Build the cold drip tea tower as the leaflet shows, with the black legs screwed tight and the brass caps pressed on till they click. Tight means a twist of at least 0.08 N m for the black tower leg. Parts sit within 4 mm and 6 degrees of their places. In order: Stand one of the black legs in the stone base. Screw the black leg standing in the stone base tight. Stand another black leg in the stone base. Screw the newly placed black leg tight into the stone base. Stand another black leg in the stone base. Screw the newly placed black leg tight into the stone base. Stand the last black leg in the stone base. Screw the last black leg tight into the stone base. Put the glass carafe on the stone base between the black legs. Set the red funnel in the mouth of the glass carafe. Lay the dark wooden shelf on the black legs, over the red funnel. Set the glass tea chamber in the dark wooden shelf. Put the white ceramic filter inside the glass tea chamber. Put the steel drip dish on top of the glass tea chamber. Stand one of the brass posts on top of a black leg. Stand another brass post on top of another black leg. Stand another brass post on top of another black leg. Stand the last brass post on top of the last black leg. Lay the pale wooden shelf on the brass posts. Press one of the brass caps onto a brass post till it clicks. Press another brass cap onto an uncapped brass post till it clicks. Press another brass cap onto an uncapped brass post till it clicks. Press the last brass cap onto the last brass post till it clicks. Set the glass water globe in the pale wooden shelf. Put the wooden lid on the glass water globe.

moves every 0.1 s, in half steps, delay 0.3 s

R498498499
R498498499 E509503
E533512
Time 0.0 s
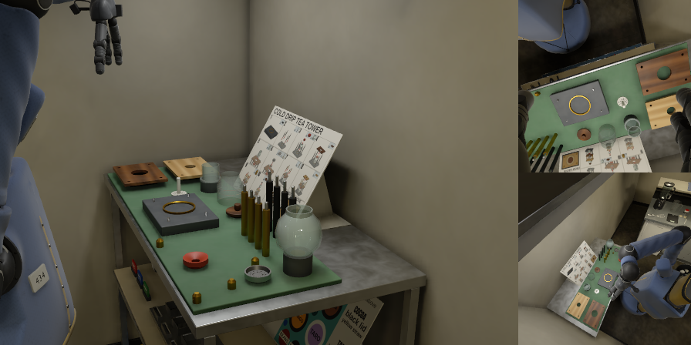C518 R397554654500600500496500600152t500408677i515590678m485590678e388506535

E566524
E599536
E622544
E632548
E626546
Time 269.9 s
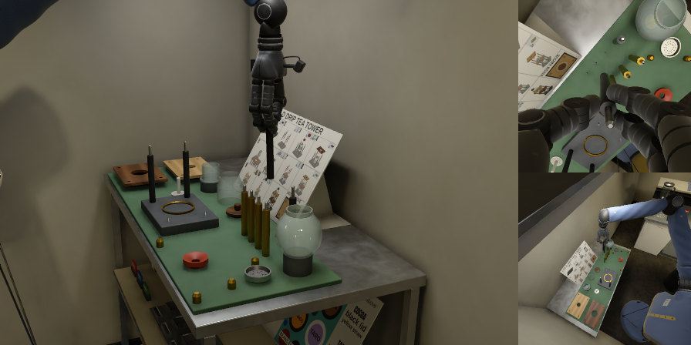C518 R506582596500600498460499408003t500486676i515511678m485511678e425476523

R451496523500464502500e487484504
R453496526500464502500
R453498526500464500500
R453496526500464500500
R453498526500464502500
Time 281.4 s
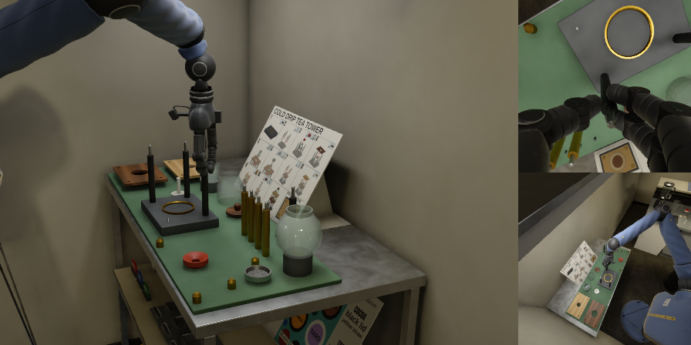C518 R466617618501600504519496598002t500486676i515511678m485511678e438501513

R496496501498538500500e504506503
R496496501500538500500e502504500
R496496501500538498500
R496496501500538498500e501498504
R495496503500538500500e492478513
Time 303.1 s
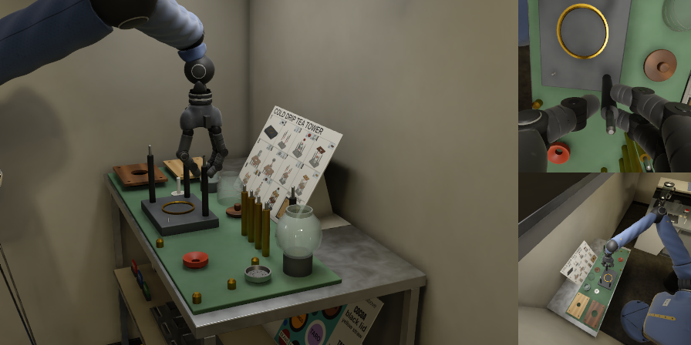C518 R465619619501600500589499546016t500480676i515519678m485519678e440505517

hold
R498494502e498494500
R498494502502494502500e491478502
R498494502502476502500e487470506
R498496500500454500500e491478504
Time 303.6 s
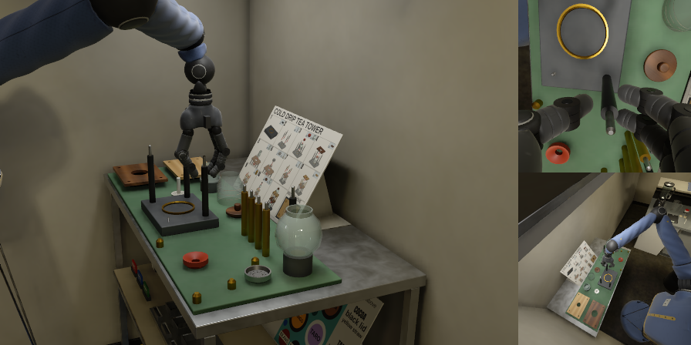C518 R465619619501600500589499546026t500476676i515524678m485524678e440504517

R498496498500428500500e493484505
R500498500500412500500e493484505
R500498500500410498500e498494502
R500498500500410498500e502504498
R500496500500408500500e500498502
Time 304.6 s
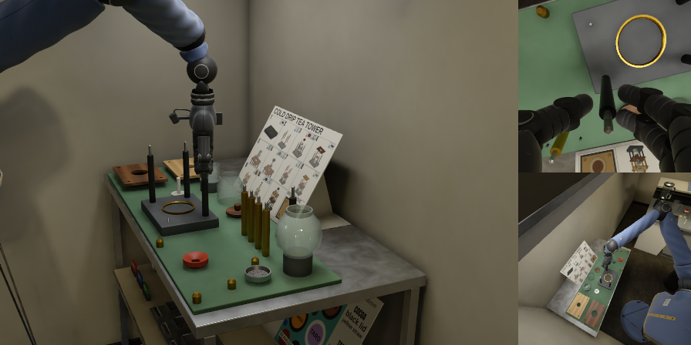C518 R466619618499600500471499596026t500476676i515524678m485524678e436494520

R499496504500404500500e492482513
R499496504500404500500e493480515
R499498506500404500500e491480515
R499496506500404498500e491480515
R497498504500404498500e491482515
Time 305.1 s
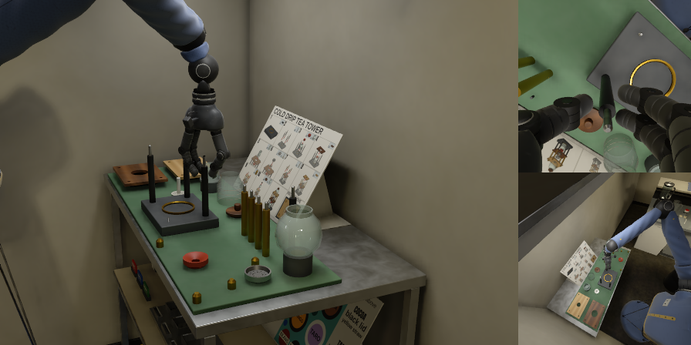C518 R466619619499600500407499536026t500476676i515524678m485524678e433488524

R497496504500404500500e491480515
R495496503500406500500e489480514
R495496505502404500500e489478516
R495498503500404500500e489478516
R495496503500404498500e489480518
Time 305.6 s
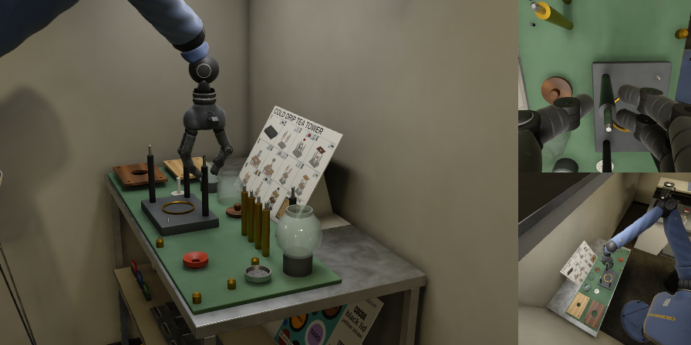C518 R466619619499600500414499449026t500476676i515524678m485524678e430481528

R493498503500404498500e487480516
R493496503500408500500
R496496501500424500500e505508495
R498498502502446500500e521532475
R498500500502472500500e518528479
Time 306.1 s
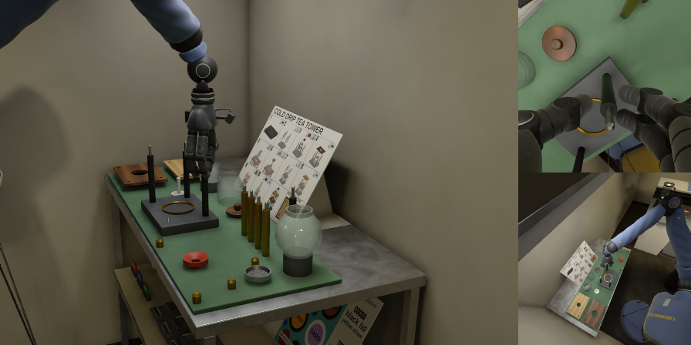C518 R466619620500600500487500401026t500476676i515524678m485524678e426474533

Re509514494
hold
hold
Rt500503500i500496500m500496500
R498498502t500504500e509514496
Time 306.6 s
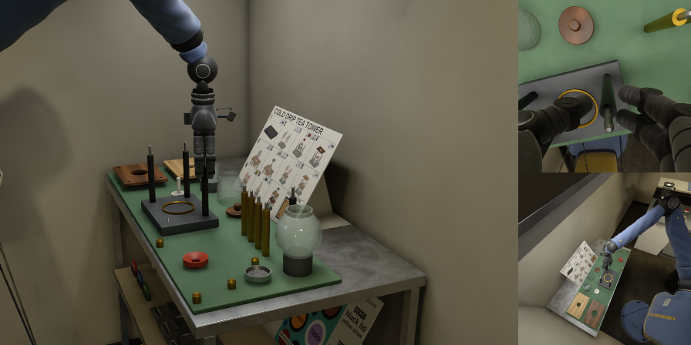C518 R466619620499600501513501401026t500476676i515524678m485524678e428478530

Ri500496500m500496500e512520492
Rt500504500i500496500m500496500
Rt500504500i500496500m500496500
Rt500504500i500496500m500496500
Rt500504500i500496500m500496500
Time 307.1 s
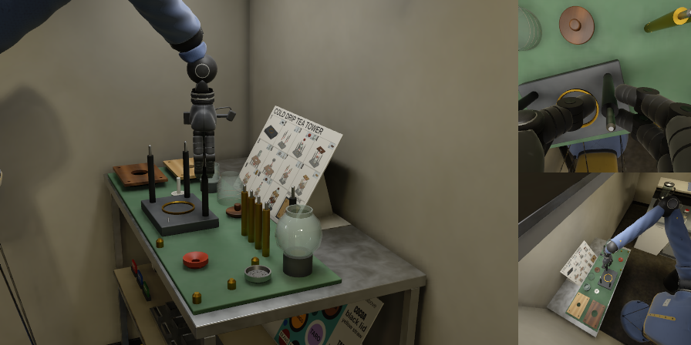C518 R466619620499600501512501401017t500480676i515519678m485520678e429480529

Rt500504500i500501500m500496500
Rt500504500i500501500m500496500
Rt500504500m500495500
Rt500503499i500495499m500497499
Rt500511495i500488496m500491496
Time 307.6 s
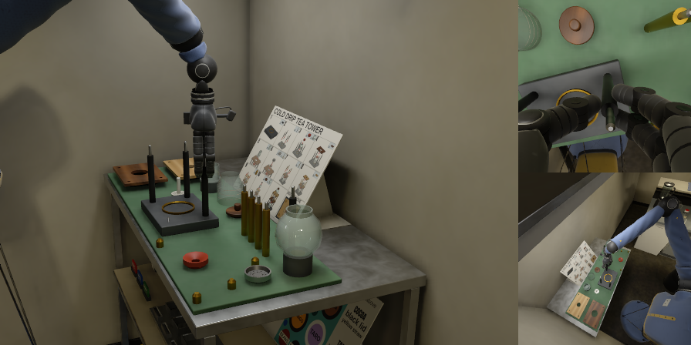C518 R466619620499600500512501401008t500485676i515518678m485514678e429480529

Rt500519490i500482493m500485493
Rt500521488i500481492m500484492
Rt500517492i500485494m500490496
Rt500514494i500486495m500494498
Rt500517492i500484494
Rt500515494i500485495m500499500
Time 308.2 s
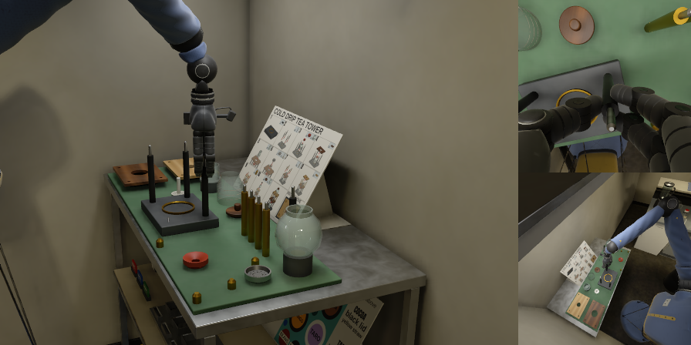C518 R466619620499600500512501401000t500488675i515515678m485507675e429480529

Rt500516492i500484494m500498499
Rt500519490i500481492m500495497e507510497
R500496502500508500500t500521489i500479491m500493497e516526489
R500496502500518500500e524544478
R500496502500528500500t500521489m500492497e532560471
R500496502500536500500i500479491e527554476
R500496502500540500500t500519490i500480492m500494498
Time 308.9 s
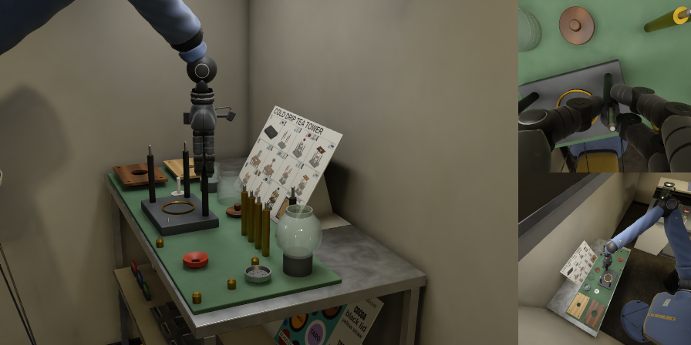C518 R466619620500600500508500400000t500489675i515516678m485506675e432484526

R498496502500540500500t500520489i500480491
R498496502498540500500t500521489i500479491m500493498
R500496502500540500500t500519490i500480492m500495498
R500496502500540500500t500520489i500479491m500494497
R498496500500540500500t500519490i500480491m500495498
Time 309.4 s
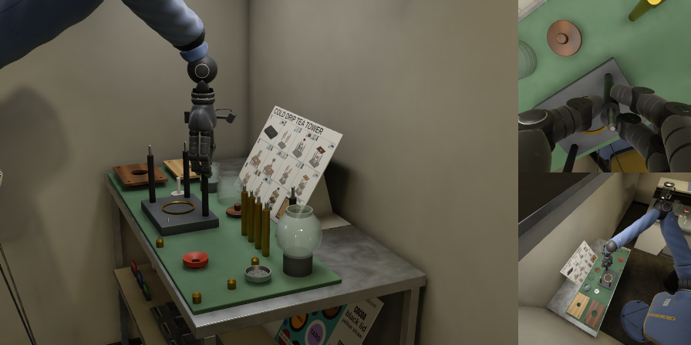C518 R466619620500600501474500403000t500489675i515515678m485506676e436492523

R498496500500540500500t500520490i500479491
R498496500500540500500t500518491i500481492m500497499e505510497
R498496500500540500500t500520489i500479491m500495498e504508499
R498496502500540500500t500521488i500478490m500494497e505512497
R498496500500540500500e507514495
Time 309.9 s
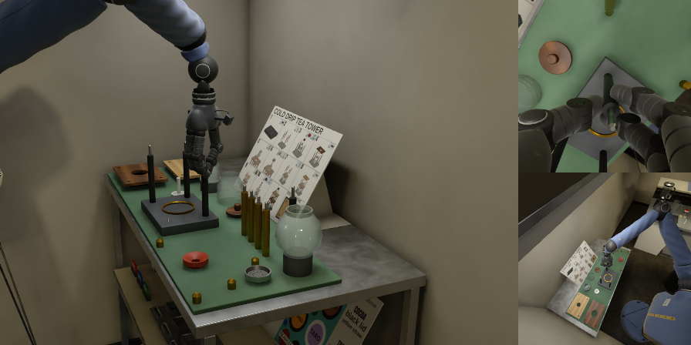C518 R467619620500600500440500420000t500489675i515515678m485506676e437495521

R498496500500540502500e507514495
R496496501500540502500m500495498e505512495
R496496501500540500500e498500500
R496496499500540500500e498496500
R496496501500540500500e503504496
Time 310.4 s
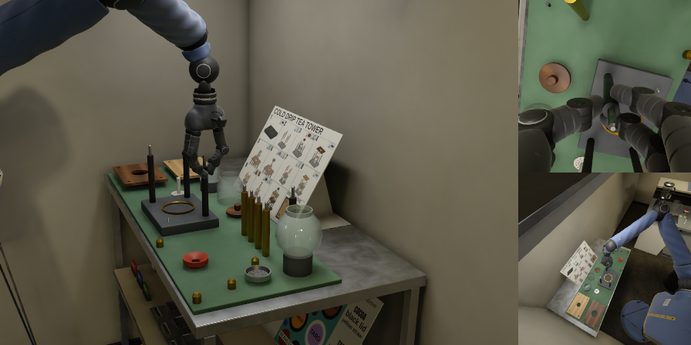C518 R467619620499600500414499448000t500489675i515515678m485505676e438497521

R496496501500540500500e505512495
R496496501500540500500e505512495
R496496501500540500500
R494496501500540500500
R494496501500540500500
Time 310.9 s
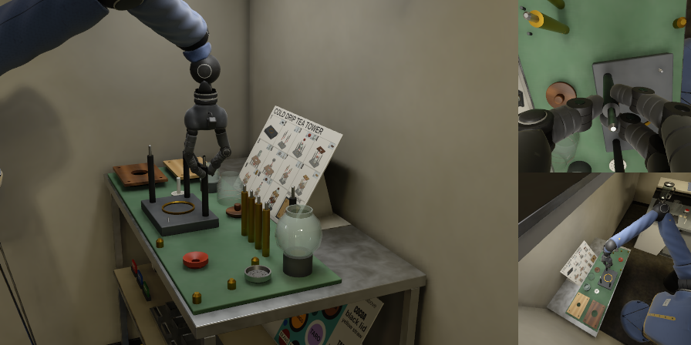C518 R467619619499600500401499484000t500489675i515515678m485505676e438498520

R494496501500540500500
R493496503500540500500
R493496503500540500500e503510496
R493496503500540500500i500478490m500496499e502508498
R493496503500540500500e505510497
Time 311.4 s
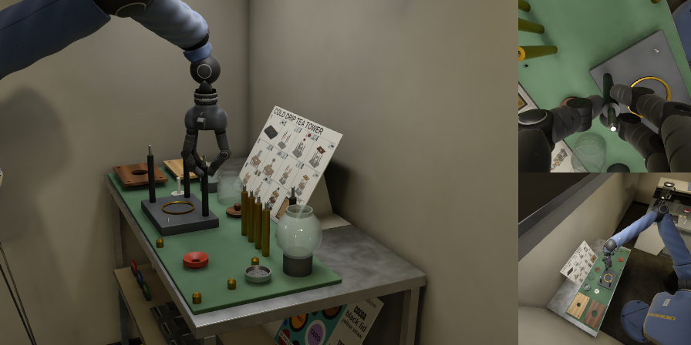C518 R467619619499600501402499522000t500489675i515515678m485505676e439501518

R493496503500540500500
R493496503500540500500
R493496503500540500500e500502500
R493496503500538500500e491478506
R493496505500538500500e493482507
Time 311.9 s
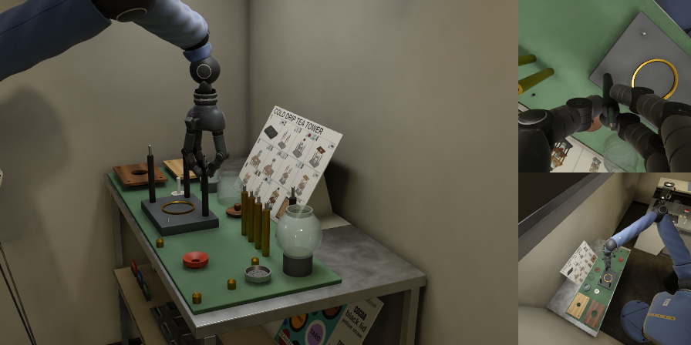C518 R467619618500600500418499557000t500489675i515515678m485505676e440503517

R493496505500540500500
R493496503500540500500m500498499
R493496503500540500500
R493496505500540500500
R493496505500540500500e502508498
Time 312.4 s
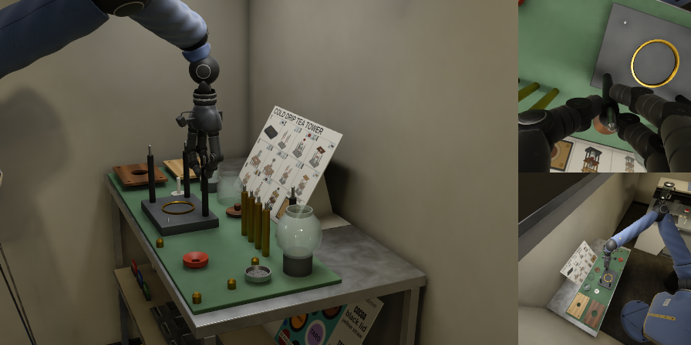C518 R467619618500600500445500583000t500488675i515515678m485505676e439500518

R493496505500540500500e502506498
R493494505500538500500
R495494505500530500500
R495496505500520500500t500521489i500482492m500489494
R498498502500494500500
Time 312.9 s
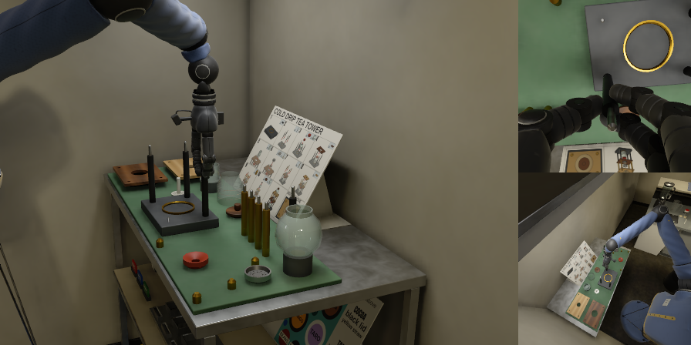C518 R467619618500600500479500598000t500489675i515514678m485506676e439502517

hold
hold
hold
hold
hold
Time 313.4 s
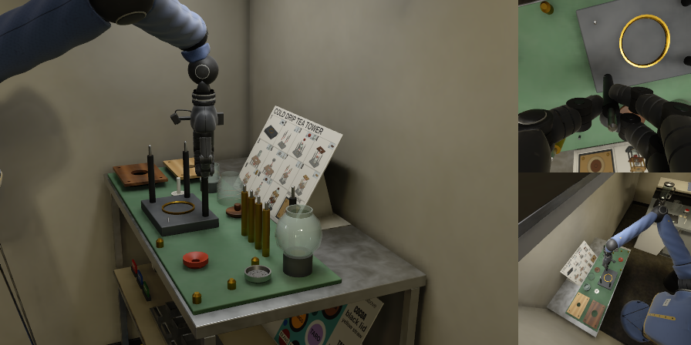C518 R466619618500600500485500599000t500489675i515514678m485505675e440503517

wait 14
R498496502500504498500
R498496502500508498500
R498496502500510500500
R497498504500510500500
Re500498502
R498498502500498500500e500504498
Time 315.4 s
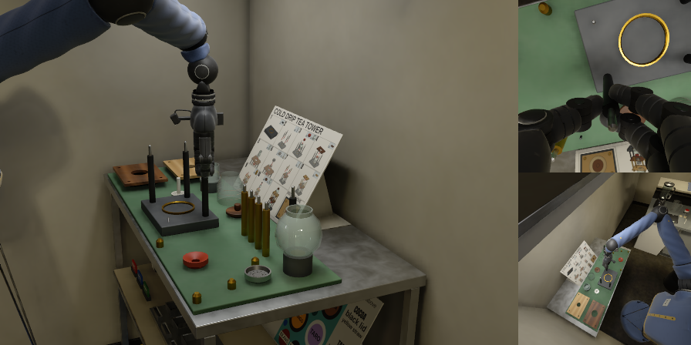C518 R466619618500600500489500599000t500489675i515514678m485505675e440503516

hold
hold
hold
hold
hold
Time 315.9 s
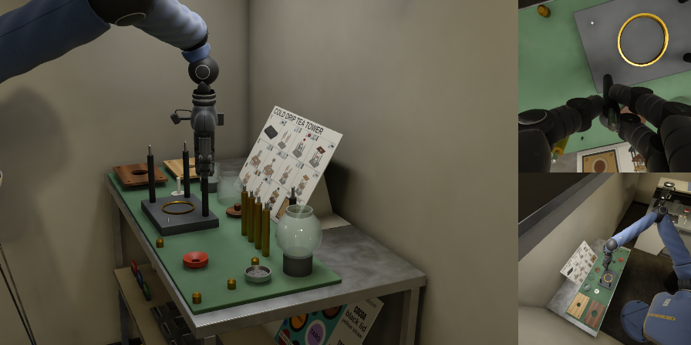C518 R466619618499600501489499599000t500489675i515514678m485505675e439503516

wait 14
Rt500520490i500483493m500491496
Rt500510494i500491495m500499498
Rt500494500i500504499m500512502
Rt500484502i500512501m500517503
Rt500482502i500513501m500521504
Ri500511501m500524504
R496496501t500495500i500504500m500513501
Rm500503500
Rt500501500i500498500m500498500
Rm500497500
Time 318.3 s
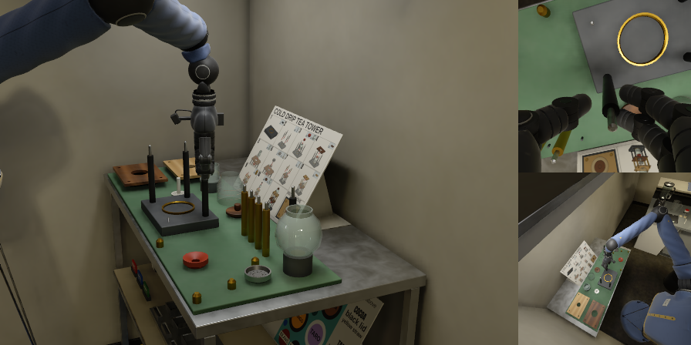C518 R466619618499600501489499599034t500471677i515528678m485527678e439503516

Rm500498500
hold
hold
R498490502e498492502
R498482502e491476504
R498468502e482462507
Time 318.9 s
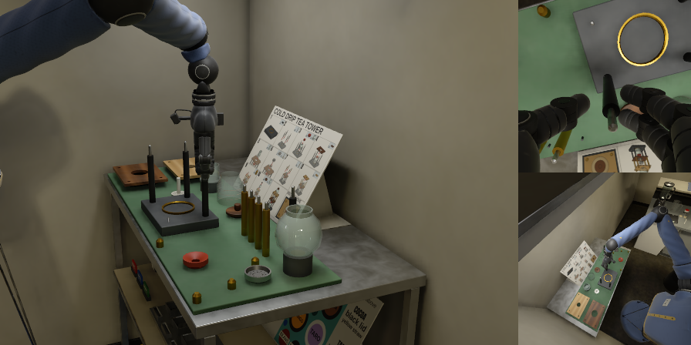C518 R466619618500600501490499599032t500472676i515526678m485527678e439503516

R498456502e481464503
R498444502500498500500e482468499
R498436502500494500500
R502428498500482500500
R507428495500470500500
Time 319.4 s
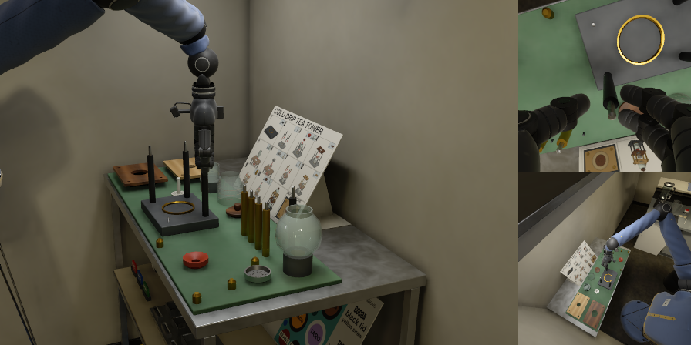C518 R466612618500600501489499599032t500472676i515526678m485527678e435494517

R514440490498466500500e480466500
R521454486498464500500e481470503
R530468481498462500500
R535478478500462500500
R537488474500462500500
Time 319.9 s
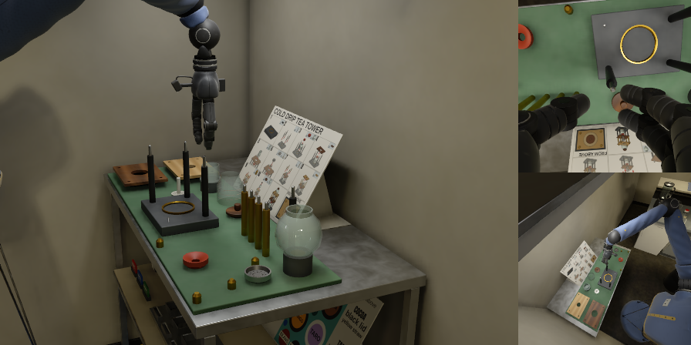C518 R469595616500600501467499594032t500472676i515526678m485527678e429485516

R540494473498464498500
R542496473498464498500
R541496475500462500500e498496502
R539498475500462500500
R539496475498464498500
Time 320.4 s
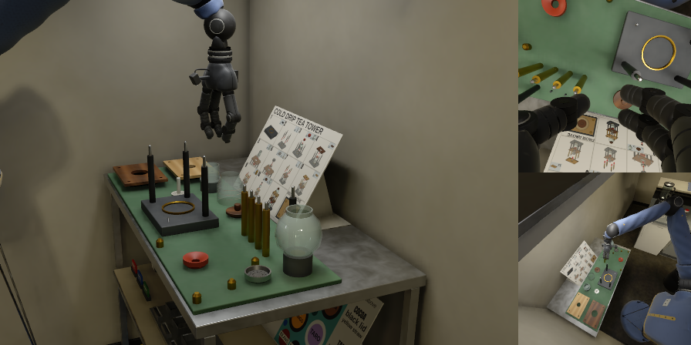C518 R480591608500600500436499577032t500472676i515526678m485527678e427483514

R540496473498464498500
R540498473500462498500
R539498475500462498500
R539498475498462498500i500499500m500499500
R539496475498462498500
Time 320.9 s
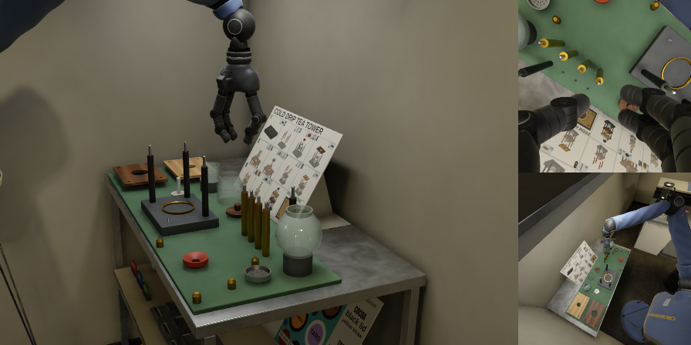C518 R491591601499600500413499550032t500472676i515526678m485527678e426482515

R539496475500464500500
R540496473500464500500
R540496473498462498500
R540496473498462498500
R539496475500464498500
